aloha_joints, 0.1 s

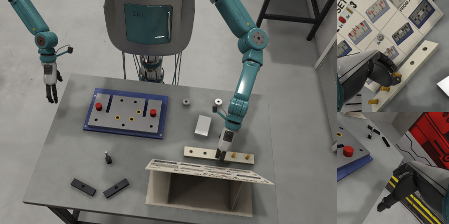R joints -7 91 -30 126 22 -37 73, 349 -389 118, 0 0 -100, 100 0 0, 96, tips 15 -12 123, 21 106 124, 4 106 125. L joints 54 43 -69 63 63 -35 7, 583 325 50, 0 0 -100, -97 26 0, 25, tips 15 -27 125, 21 -67 125, 4 -67 125. Torso joints 442. Base. Camera 1126 83 1180, -54 1 -84, -3 100 4
[0.941, 0.746, -1.206, 1.106, 1.107, -0.613, 0.121, 0.26, 0.015, -0.027, 0.125, 0.021, -0.067, 0.125, 0.004, -0.067, 0.125, -0.128, 1.597, -0.524, 2.202, 0.386, -0.649, 1.280, 1.00, 0.015, -0.012, 0.123, 0.021, 0.106, 0.124, 0.004, 0.106, 0.125, 0.442, 0.000, 0.000, 0.000]

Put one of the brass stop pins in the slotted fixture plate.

[0.941, 0.746, -1.205, 1.105, 1.107, -0.613, 0.120, 0.19, 0.015, -0.031, 0.125, 0.021, -0.063, 0.125, 0.004, -0.063, 0.125, -0.128, 1.597, -0.524, 2.202, 0.385, -0.649, 1.281, 1.00, 0.015, -0.012, 0.123, 0.021, 0.106, 0.124, 0.004, 0.106, 0.125, 0.442, 0.000, 0.000, 0.000]
